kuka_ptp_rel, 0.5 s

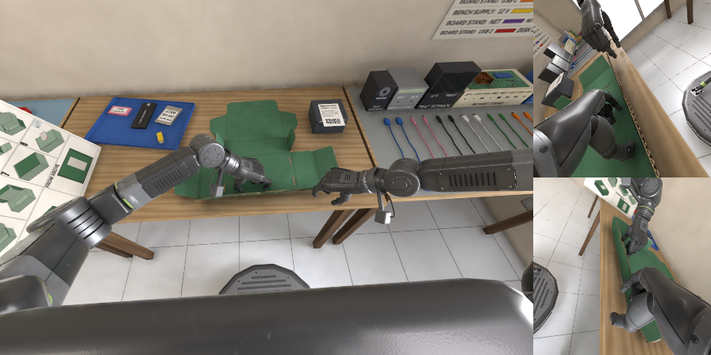R joints 95 63 -140 117 92 -4 -27, 337 -198 822, 6 13 -99, 43 89 14, 28, tips 15 17 124, 15 76 125, 6 44 74, -10 40 66, -22 39 60. L joints 44 28 -65 94 70 -60 -37, 399 18 793, 2 1 -100, -6 100 1, 44, tips 15 -6 120, 14 -86 120, 6 -43 74, -10 -40 66, -21 -39 59. Torso joints 328. Base. Head -3 58. Camera 66 -5 1405, 52 -3 -85, -6 -100 0

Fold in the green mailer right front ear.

R: PTP_REL {A1 -8.05, A2 2.11, A3 13.92, A4 -1.44, A5 -18.66, A6 -6.81, A7 21.33}
R: GRIP(27.7)
L: PTP_REL {A1 -0.06, A2 -0.06, A3 -0.03, A4 -0.15, A5 -0.01, A6 0.07, A7 -0.10}
L: GRIP(44.5)
L: SET_thumb({thumb_x -0.7, thumb_y -0.9, thumb_z -0.5})
L: SET_index({index_x 1.3, index_y -2.6, index_z 1.0})
